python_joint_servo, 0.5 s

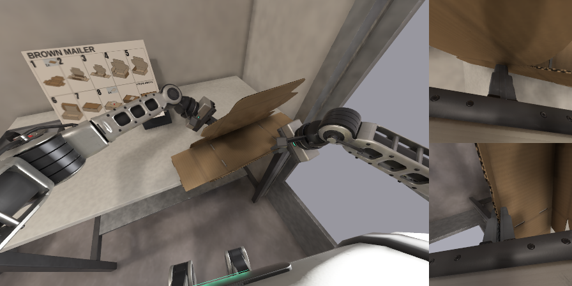R joints -5 66 -4 133 -126 74 -65, 382 -290 894, 46 14 -88, 84 26 48, 3. L joints 70 9 -77 64 107 -55 35, 507 -125 919, -6 -76 -64, 5 64 -77, 0. Torso joints 405. Base. Head -12 48. Camera 117 -17 1277, 66 -14 -74, -21 -98 0
right.servo_j([-0.083, 1.146, -0.070, 2.330, -2.196, 1.290, -1.138])
right.gripper.move(0.003)
left.servo_j([1.221, 0.163, -1.339, 1.119, 1.863, -0.966, 0.613])
left.gripper.move(0.000)
torso.move(0.405)
base.move(0.000, 0.000, 0.000)
head.move(-0.210, 0.836)

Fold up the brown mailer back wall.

right.servo_j([-0.306, 1.129, 0.078, 2.374, -2.290, 1.141, -1.144])
right.gripper.move(0.000)
left.servo_j([1.247, 0.138, -1.383, 1.135, 1.810, -0.945, 0.712])
